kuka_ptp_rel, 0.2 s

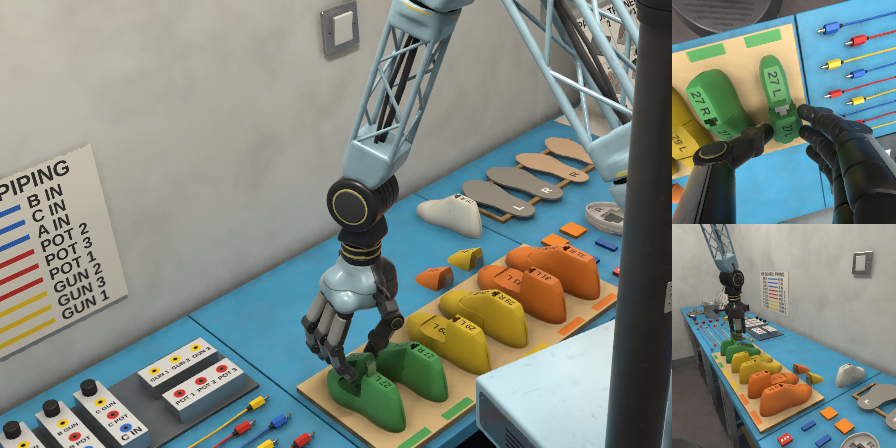R joints -10 33 17 130 -12 15 -52, 506 236 110, 1 12 -99, 4 99 12, 33, tips 0 -26 175, 30 25 181, 0 31 181, -30 44 178. Torso joints 530. Camera -557 700 1067, 78 -33 -53, -44 -89 -9

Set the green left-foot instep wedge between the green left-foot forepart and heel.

PTP_REL {A1 -0.29, A2 0.36, A3 -0.38, A4 0.31, A5 -0.24, A6 -1.10, A7 0.15}
GRIP(18.5)
